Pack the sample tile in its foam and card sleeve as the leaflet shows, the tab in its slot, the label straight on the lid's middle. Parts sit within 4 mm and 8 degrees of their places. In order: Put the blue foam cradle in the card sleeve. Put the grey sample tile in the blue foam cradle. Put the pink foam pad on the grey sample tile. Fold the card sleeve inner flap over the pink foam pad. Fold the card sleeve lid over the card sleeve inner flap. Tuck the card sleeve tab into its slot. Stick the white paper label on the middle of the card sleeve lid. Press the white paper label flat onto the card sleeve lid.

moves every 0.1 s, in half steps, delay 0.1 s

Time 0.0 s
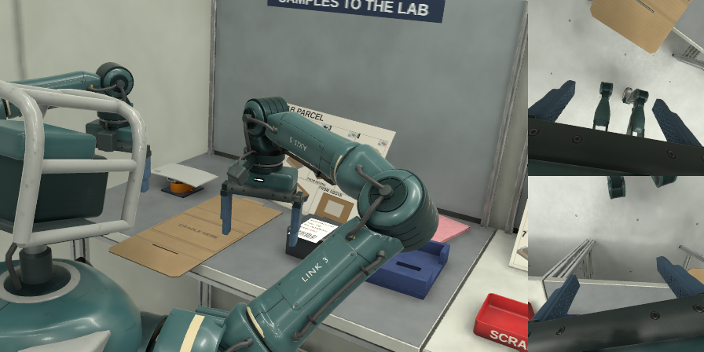C520 R505612476500600500404500527110e547570416 L431611526500600500596500473110e369569485

hold
R500496500 L500496500
R500486500e500488500 L500488500e500488500
R500474500e500472500 L500474500e500472500
R500462500e500460500 L500462500e500460500
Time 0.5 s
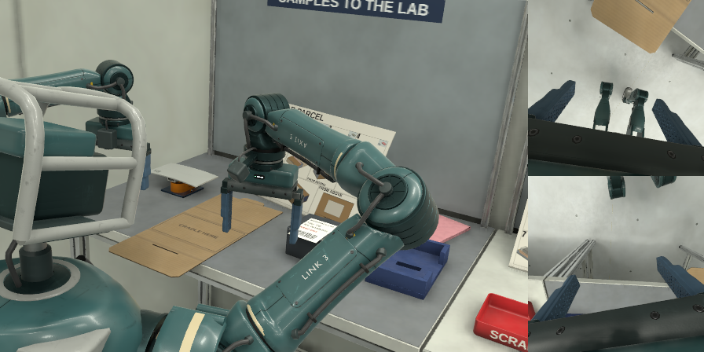C520 R505610476500600500404500527110e547569416 L431609526500600500596500473110e370569485

R500454500e500456500 L500452500e502456500
R500448500e498454500 L500448500e502456498
R500452500e498456500 L500452500e502456500
R500454500e500458500 L500454500e500456500
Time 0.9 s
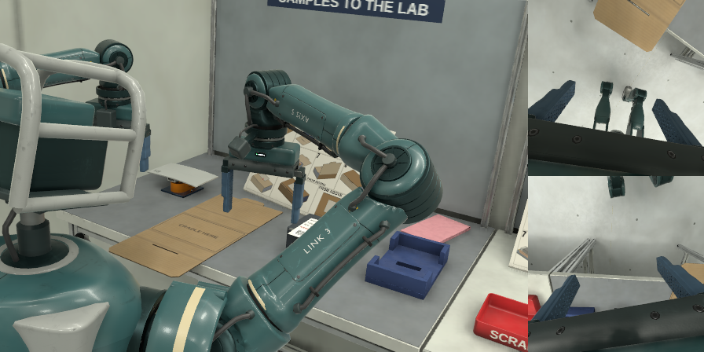C520 R505600476500600500404500527110e546560416 L431598526500600500596500473110e370560485

R500456500e500458500 L500456500e500456500
R500456500e500458500 L500456500e500458500
R500460500e500458500 L500460500e500458500
R500458500e500458500 L500460500e500458500
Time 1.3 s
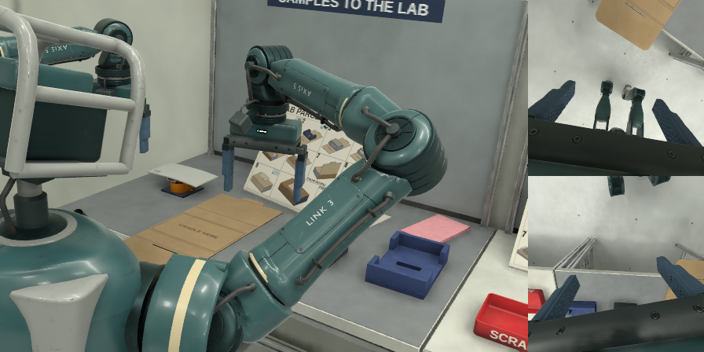C520 R505590476500600500404500527110e546551416 L431589526500600501596500473110e370550485

R500458500e500458500 L500460500e500458500
R500460500e500458500 L500460500e500458500
R500462500e500458500 L500460500e500460500
R500460500e500458500 L500458500e500460500
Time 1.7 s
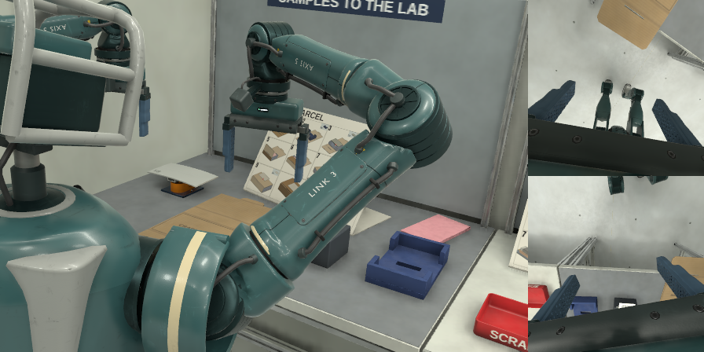C520 R505582476500600500404500527110e546542416 L431580526500600500596500473110e370541485

R500460500e500460500 L500460500e500460500
R500462500e502460500 L500464500e498460502
R500472500e504462501 L500472500e495460503
R500484500e502476500 L500484500e498476502
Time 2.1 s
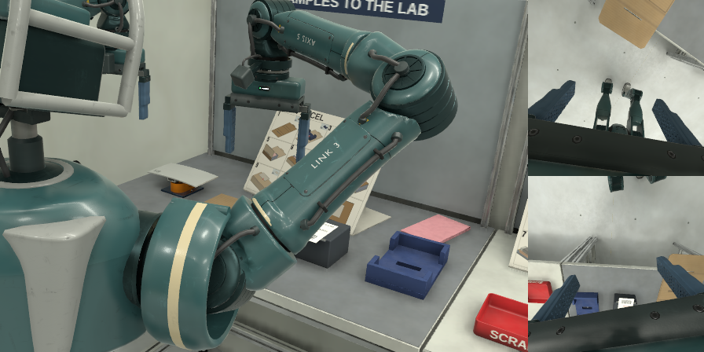C520 R505573476500600500404500527110e546533416 L431572526500600501596500473110e370533485

R500496500
hold
hold
hold
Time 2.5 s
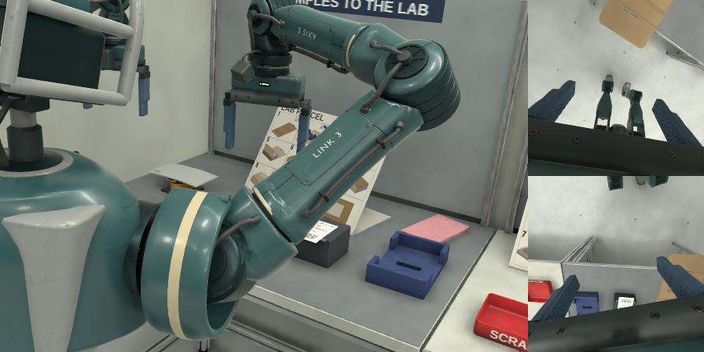C520 R505573476500600500404500527110e547530416 L431571526500600500596500473110e369530485

hold
B502501499
B508504497
B518510493
B528515490
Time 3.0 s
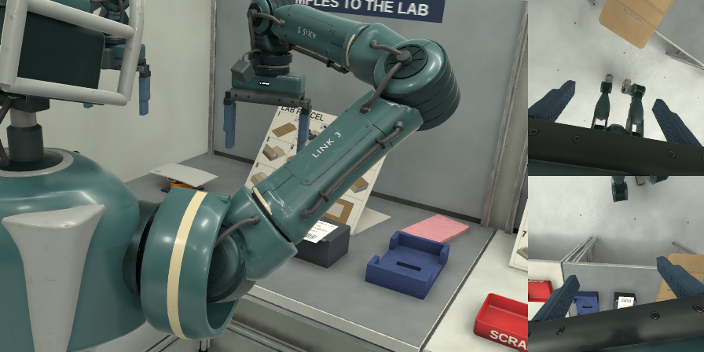C520 R505572477500600501404500527110e547530416 L431571527500600501596500473110e370530487

B537519487
B544523484
B550526481
B555528479
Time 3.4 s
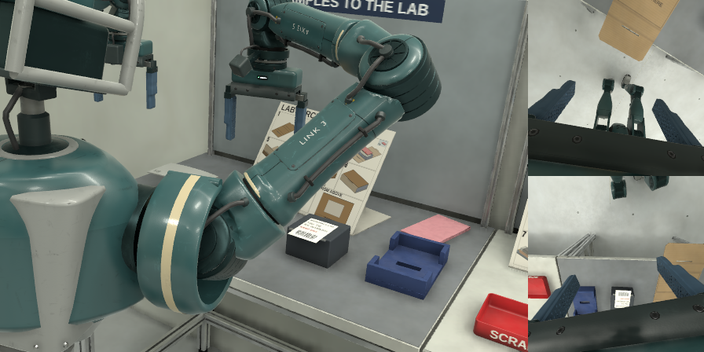C520 R504572488500600500405500530110e544530428 L432571540500600501595500470110e369530505

B559530478
B561531477
B561532477
B559530478
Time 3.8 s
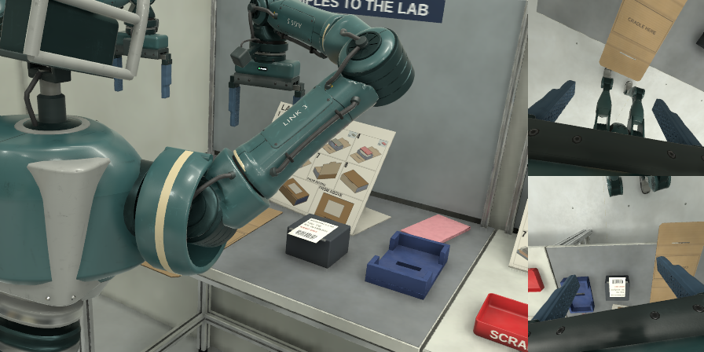C520 R505572513500600500407500537110e540530448 L437571570500600501593500463110e371530536

B557529479
B553527480
B547524482
B540521485
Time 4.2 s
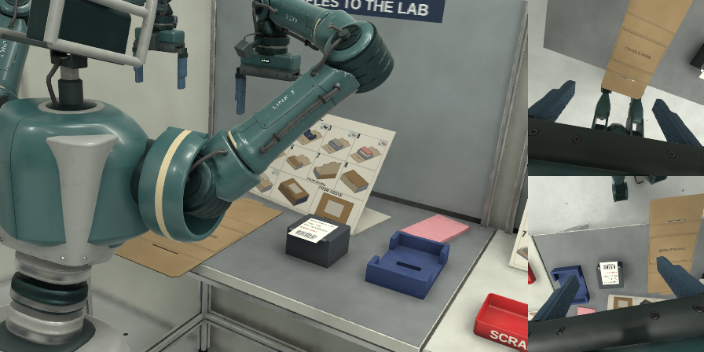C520 R507572535500600500410500543110e538530468 L442571597500600500591500457110e375530567

B532517488
B523512491
B514507495
hold
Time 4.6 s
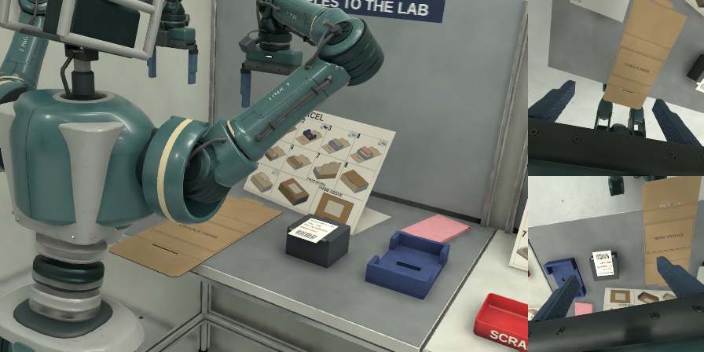C520 R508572548500600500411500546110e537530480 L446571612500600500589500454110e378530585

hold
hold
hold
hold
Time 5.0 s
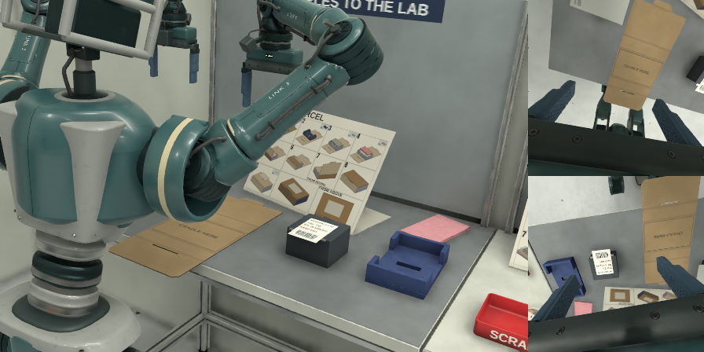C520 R508572549500600500411500546110e537530481 L446571613500600501589500454110e378530586

R537532492500522500460
R574562481500546500460e544552469
R593578477500556500460
R595576478500556500460
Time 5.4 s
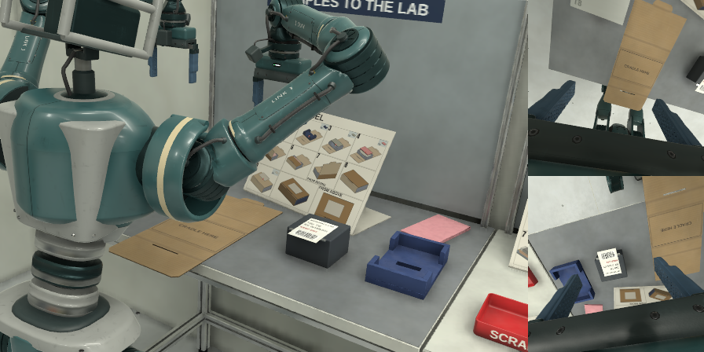C520 R516579547501600500420500560098e541535478 L446571613500600500589500454110e378530586

R591576479500556500460e539568463
R589576476500556500460
R591576477498556500461
R591576477498556498500e521564470
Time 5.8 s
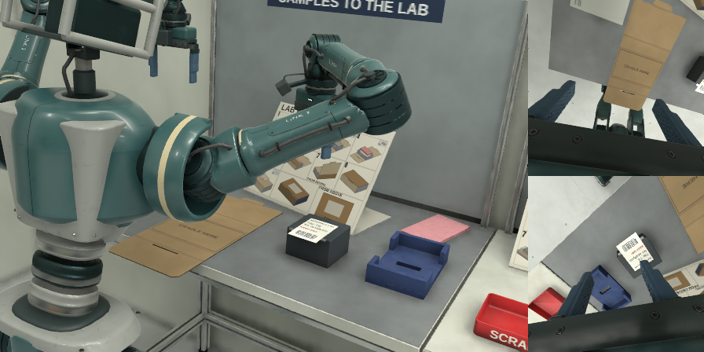C520 R535595543500600500451500587062e549549470 L446571613500600500589500454110e378530587

R589574478500554498500e520570474
R591574479500554500500e514560472
R591576479500556500500e511552480
R589576478500556498500e507546485
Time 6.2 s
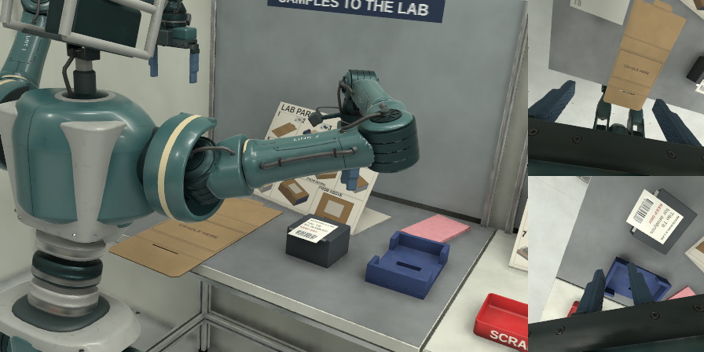C520 R554611538500600500489500599032e553563464 L447571613500600500589500454110e378530586

R587574478500554498500
R584572480500552498500
R576570482500546498500
R565568485500540498500
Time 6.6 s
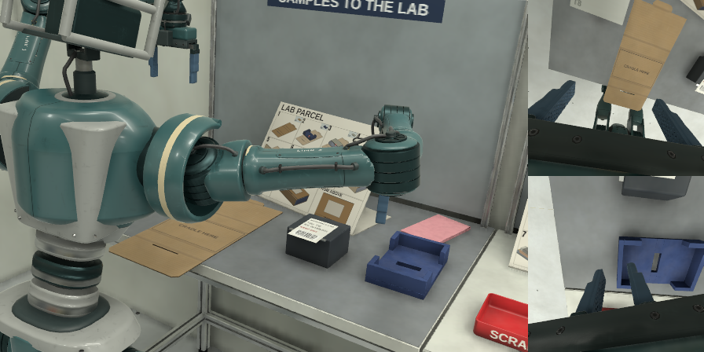C520 R573627534500600500530500596032e554570461 L446571613500600501589500454110e378530586

R545572489500528498500
R528570496500516500500
R511544498
R504516501
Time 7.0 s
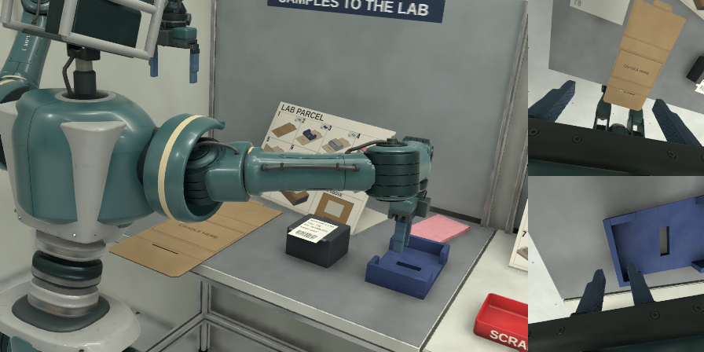C520 R583642531499600500550501587032e555574464 L447571613500600501589500454110e378530586

hold
hold
R498516500e502512500
R498532500e502520500
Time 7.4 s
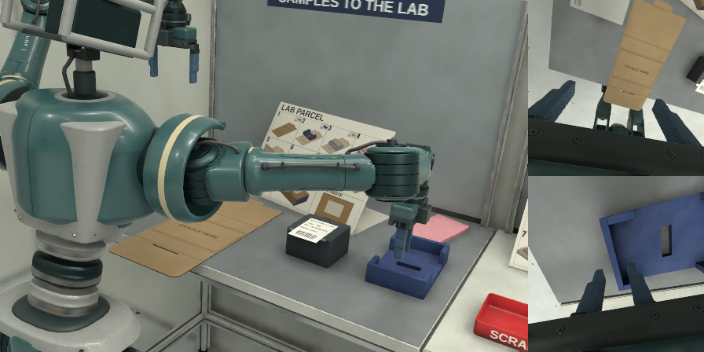C520 R584644531500600500550500586032e555574464 L446571613500600501589500454110e378530586

R498542498
R500540498500500498500
R500540498
R498540498
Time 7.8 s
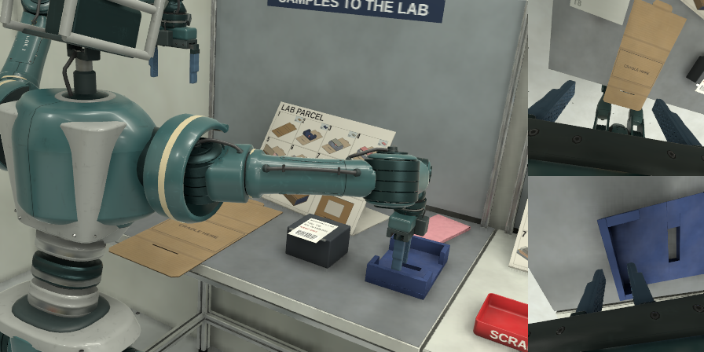C520 R584652531500600500550500586032e556577464 L447571613500600500589500454110e378530586

R500540498
R500538498
R500524498
hold
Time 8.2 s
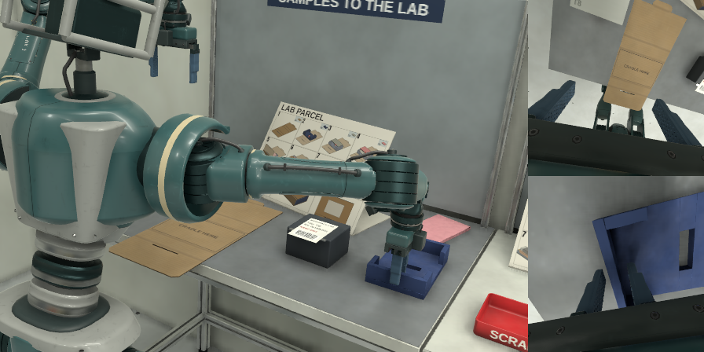C520 R584660531500600500550500586032e556579466 L447571613500600501589500454110e378530586

hold
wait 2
R500500500500500500497
R500500500500500500496
hold
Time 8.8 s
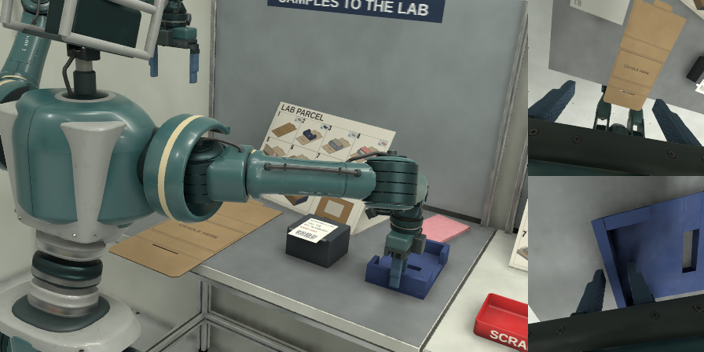C520 R584661531500600500550500586028e556580466 L447571613500600500589500454110e378530586

R500500500500500500497
hold
R498500500500500500497
hold
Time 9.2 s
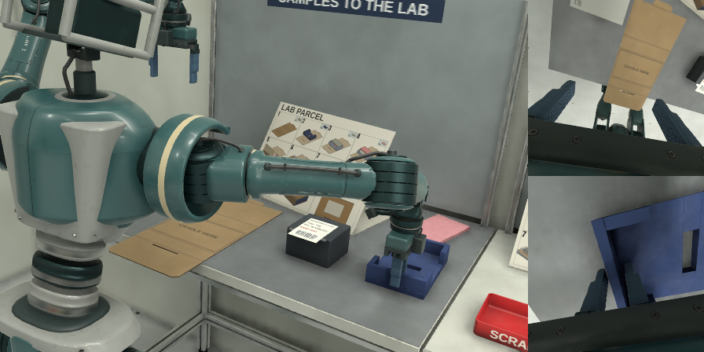C520 R584661531500600500550500586022e556580466 L447571613500600500589500454110e378530586

R500500500500500500497
hold
R500500500500500500497
hold
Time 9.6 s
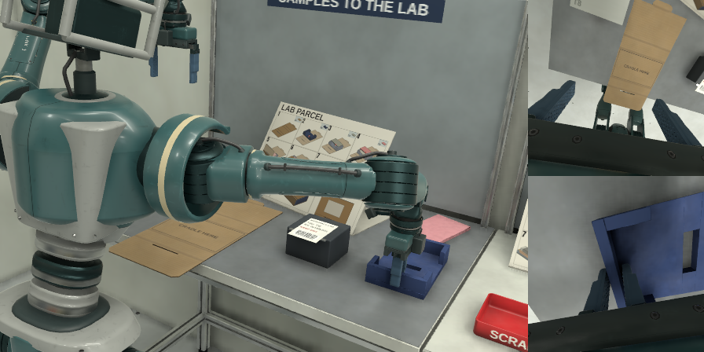C520 R583661531500600500550500586016e556580466 L447571613500600500589500454110e378530586

R500500500500500500497
hold
R500500500500500500497
hold
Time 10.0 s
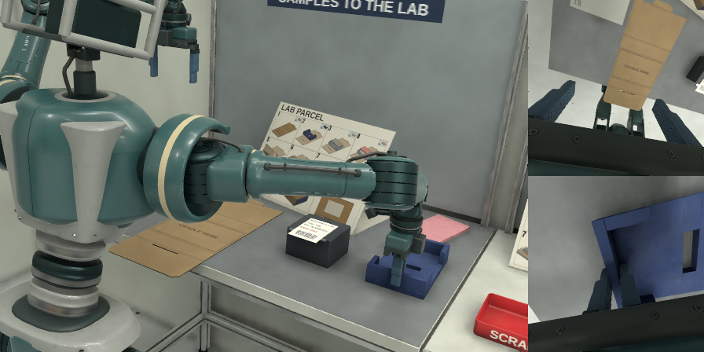C520 R583661531500600500550500586011e556580466 L447571613500600500589500454110e378530586

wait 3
R500490500
R500476502
R500446502
R500422502500500500497
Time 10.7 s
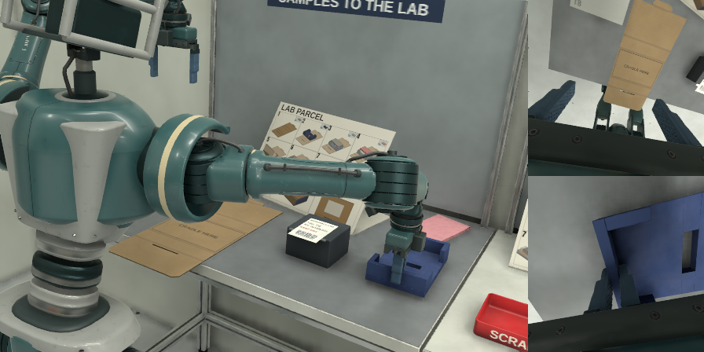C520 R583659531500600500550500587011e556579466 L447571613500600500589500454110e378530586

R495414503500498500500
R486420507500494500500
R472436514500488500500
R456454521500480500500e499482504
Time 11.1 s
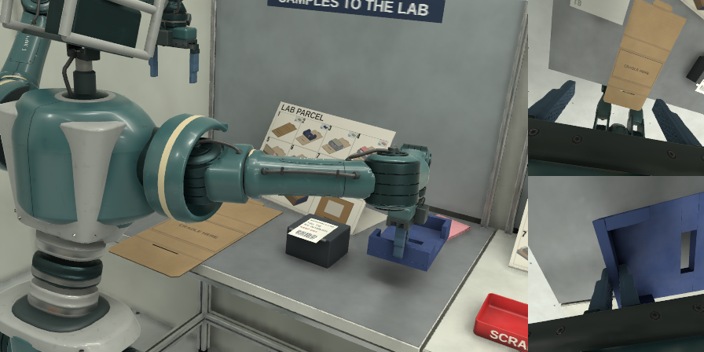C520 R582642531501600500548499587011e555577462 L447571613500600500589500454110e378530586

R443472528500472500500
R433486535500468502500
R424496537500466502500
R418498539500462500500
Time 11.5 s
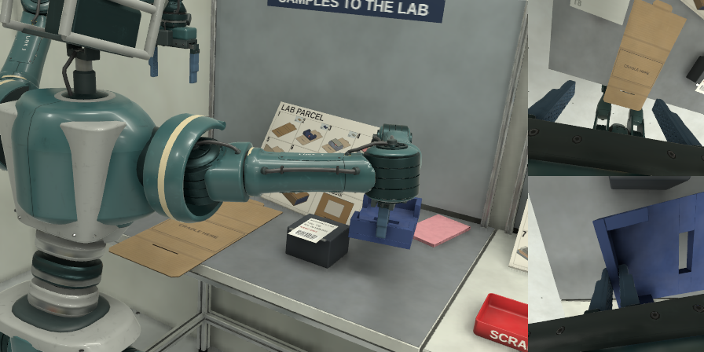C520 R571635537501600500531499595011e555574464 L446571613500600501589500454110e378530586

R415500541500462500500
R415500543500462502500
R415500543500462502500e500480547
R417500541500460500500
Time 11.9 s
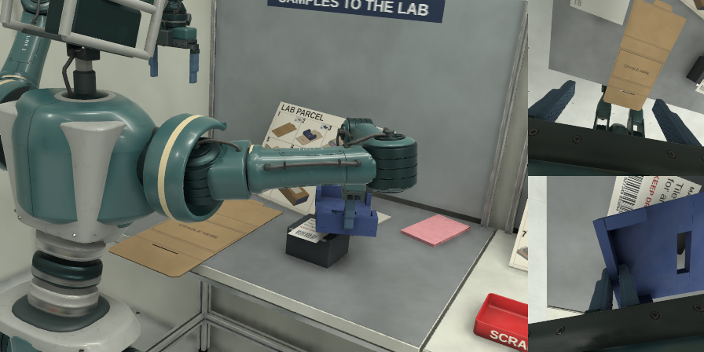C520 R553635546501600500504500600010e556572471 L446571613500600501589500454110e378530586

R415500541500460500500
R415500541500462502500
R415500541500462502500
R417500541502462500500
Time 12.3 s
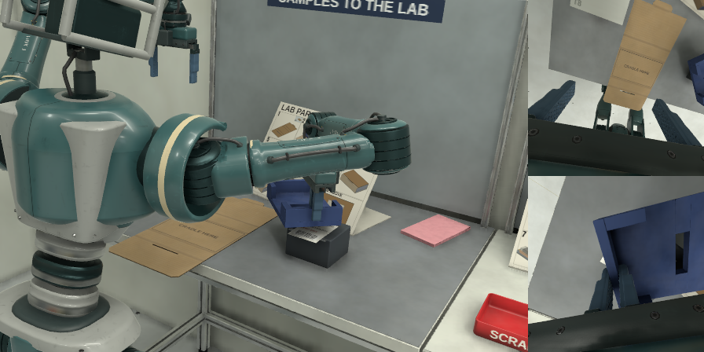C520 R535635554501600500475500597010e555568483 L447571613500600501589500454110e378530586

R415500541502462500500e483486568
R415500541500462500500e478484573
R415500541500460500500e474488574
R417500541500460502500e470492573
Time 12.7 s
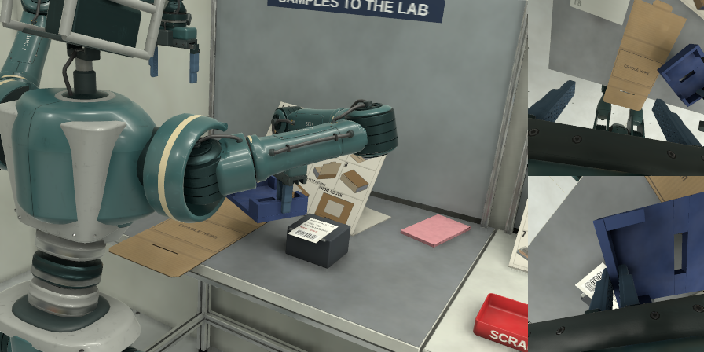C520 R517635563501600500449501586010e551566498 L447571613500600501589500454110e378530586

R420502540500464502500
R424506537502466500496
R434512531502470500508
R445516529500474502500
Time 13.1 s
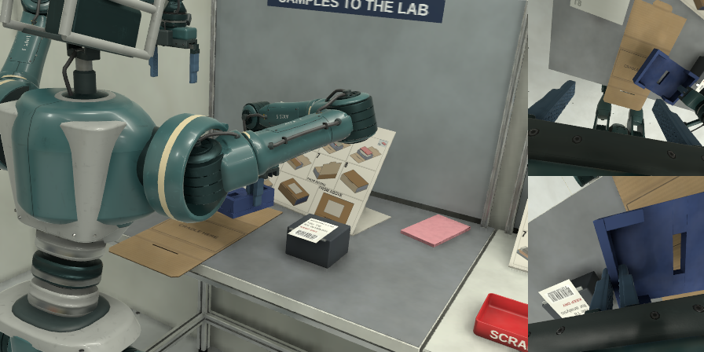C520 R500636571501600500427501569010e545565514 L446571613500600501589500454110e378530586

R454526525500478502500
R461538518502482500500
R475550511502490500500
R491558504500496500500e490524518
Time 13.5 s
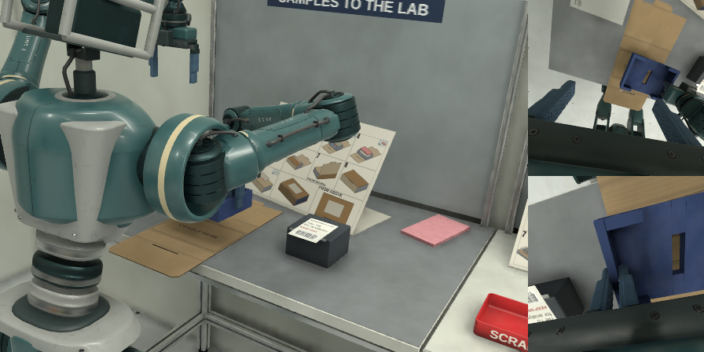C520 R490641576500600500417500555010e539568523 L446571613500600501589500454110e378530586

R498564502
R500560500
R500538500
hold
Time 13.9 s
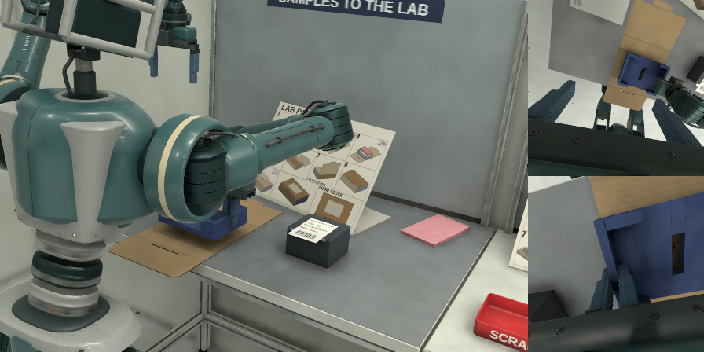C520 R488654577500600500416500554010e537574527 L447571613500600500589500454110e378530586

R500500500
hold
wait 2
R502508500502498500500
R503516503
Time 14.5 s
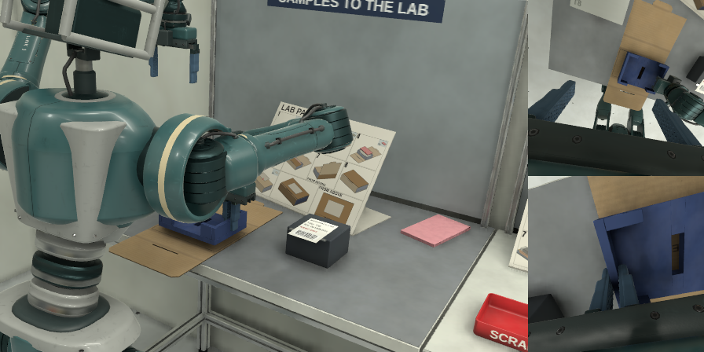C520 R488656577500600500416500554010e537575527 L447571613500600500589500454110e378530586

R502518502
R500516502
R500514500
R500510498
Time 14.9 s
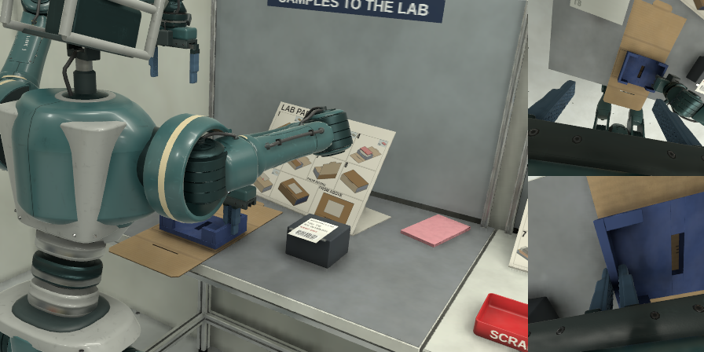C520 R489659578500600501415500553010e537577527 L447571613500600500589500454110e378530586

hold
R500502500
hold
hold
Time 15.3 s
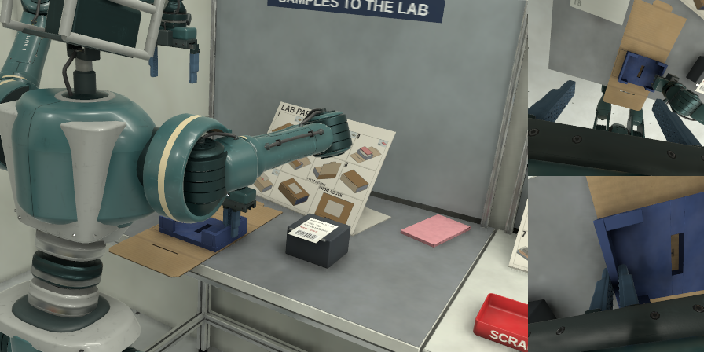C520 R489660578500600501415500553010e537578527 L447571613500600500589500454110e378530586

R500500500500500500523
hold
hold
hold
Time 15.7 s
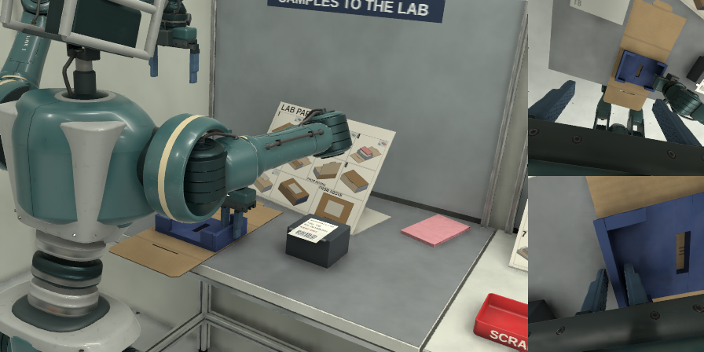C520 R489660578500600501415500553029e537578527 L447571613500600500589500454110e378530586

hold
hold
R500474500 L498540526501474494500
R500448500 L498580555503448486500
R500432502 L495598569503438484500
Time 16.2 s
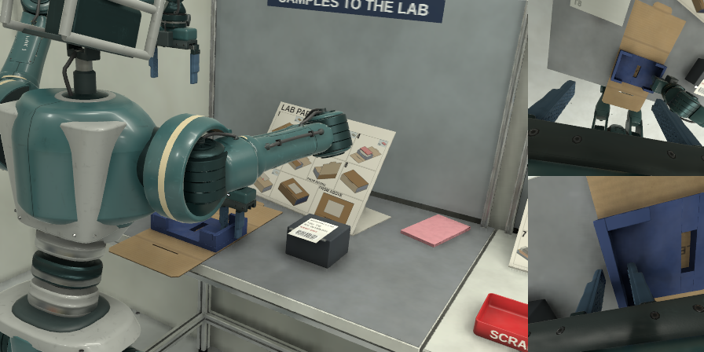C520 R489658577500600501415500553033e537577527 L447574615502600501592499460110e377531587

R500428500 L497594569503438484500e479526520
R502422498 L498594567505436485500e484528519
R507422495500502500500 L496594567506436483500e482542527
R526436483500510500500 L495596569506438483500e483558533
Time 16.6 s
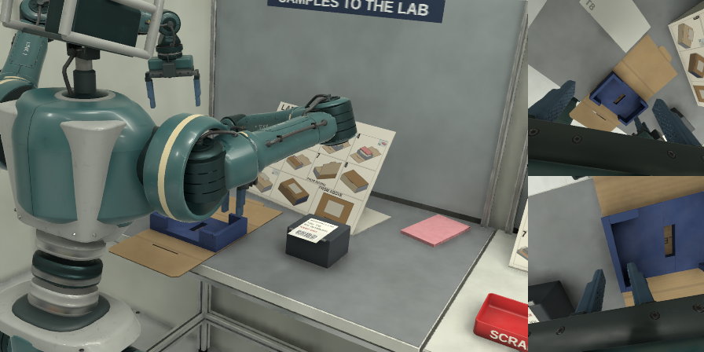C520 R489643577500600501415500553033e538569524 L446594630511599507599488505110e373538593

R552452470500518500500 L495594571506438483500e489558532
R574468459500526500500 L497594569505438485500e496560530
R588480452498532500500 L496590567505438485500e502558527
R596488445498534502500 L495586560503444484500e508548520
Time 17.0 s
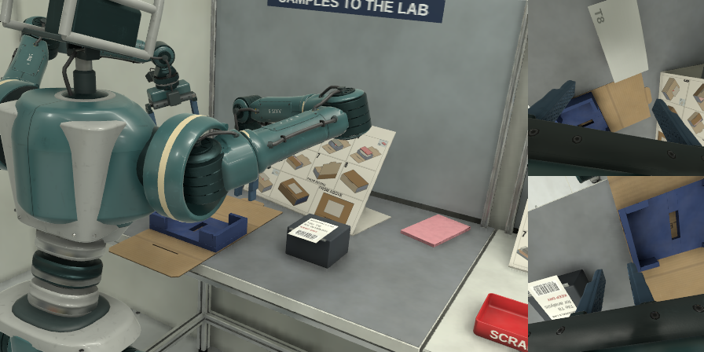C520 R499632572500600502422499563033e544564513 L445615644518597517585476548110e370550599

R601488442498536500500 L494582556503450486500e509546516
R603488441498536500500 L496584548505458489500e512554519
R603488443498536500500 L498588538504464491500
R603490443498536500500 L499560522503478495500
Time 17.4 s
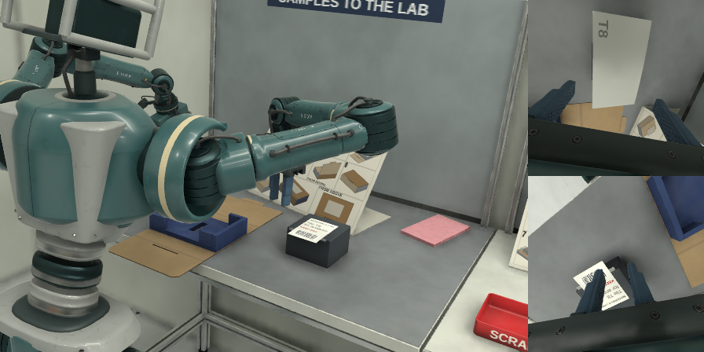C520 R520629560500600501441499581033e553565493 L444633656519595526559468574110e372561603

R594490447498534500500e510510418 L500520508
R559494466500522500500
R521498488 L498498500
R502500500
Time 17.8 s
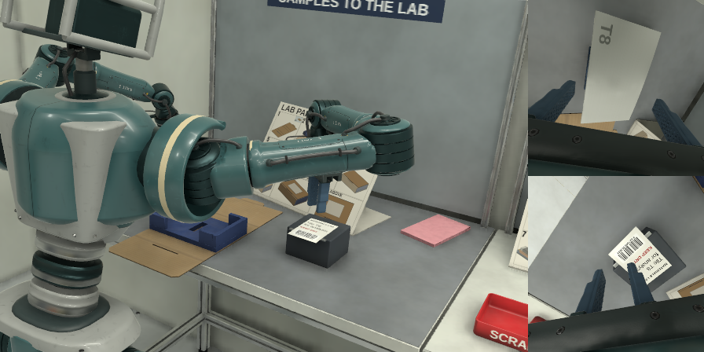C520 R538627549499600501461499592033e555567476 L444640659518594529550466579110e374565605

hold
L500504500
L498520508
L499540514
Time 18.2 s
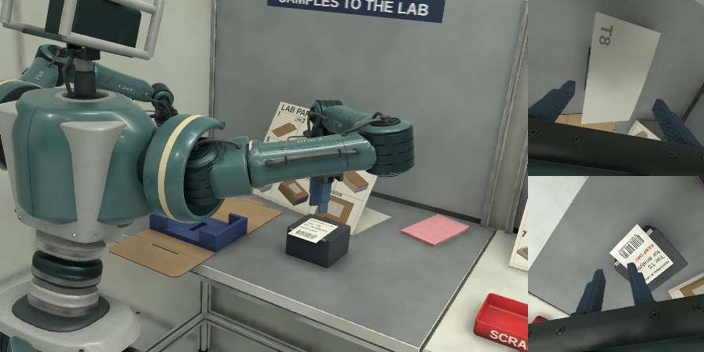C520 R538627549500600500461500592033e555567476 L443641659518594529550466579110e374565605

L502548517
L507546516
L507544514
L508540512
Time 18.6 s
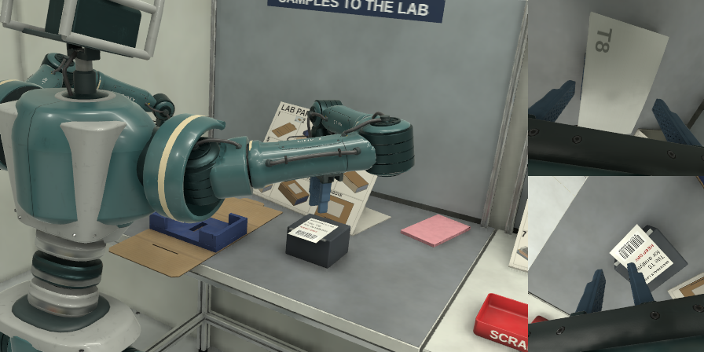C520 R538627549500600500461500592033e555567476 L444650662518594529550466579110e377571606

L505526507
hold
L500500500
hold
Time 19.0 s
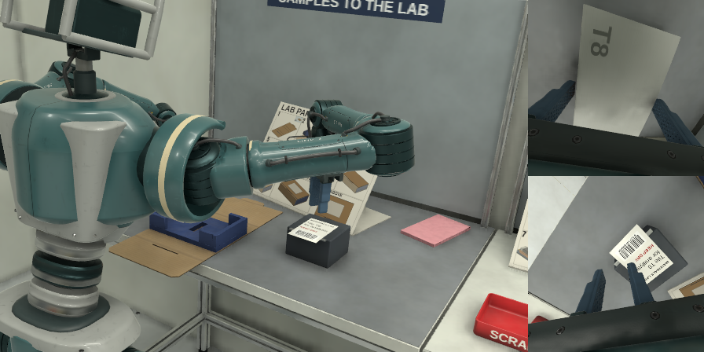C520 R538627549500600500461500592033e555567476 L445655664518594529551466579110e380575606

hold
L503502505
L506502510
L507506508
L503510505
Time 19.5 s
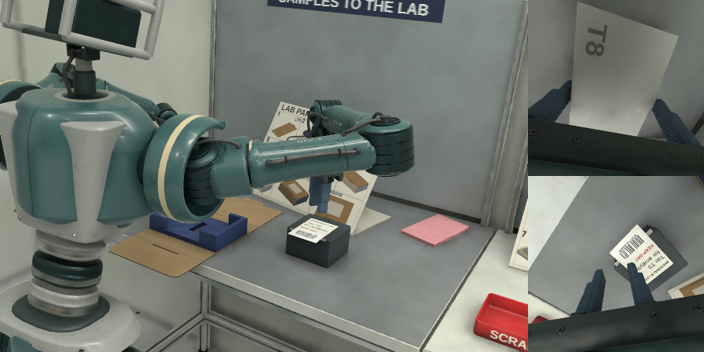C520 R538627549500600500461500592033e555567476 L446656665518594529550466579110e381576606

L502508502495500503500
L500504500490500506500
L500500500488500508500
L498496498488500510500
